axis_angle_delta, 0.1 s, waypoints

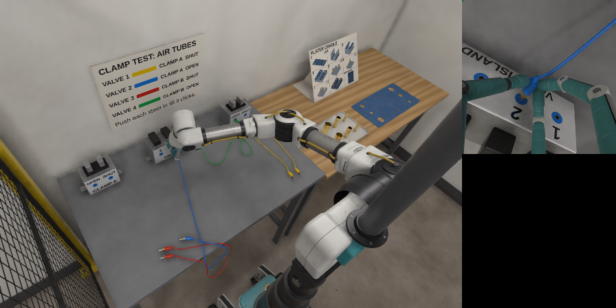R 711 91 915, 32 1 -95, -2 100 0, 5, tips 0 -20 198, 4 1 199, -3 1 200. Base. Camera -48 444 1955, 47 -42 -78, -59 -81 8

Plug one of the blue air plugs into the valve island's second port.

position: 0.6 0.0 0.1; rotation: -0.03 -0.72 0.69 0.2; gripper: 1.9; thumb: 0.0 1.5 -0.5; index: -2.2 -1.2 -1.1; middle: 2.3 -1.3 -1.2
base: 0.1 0.0 0.0
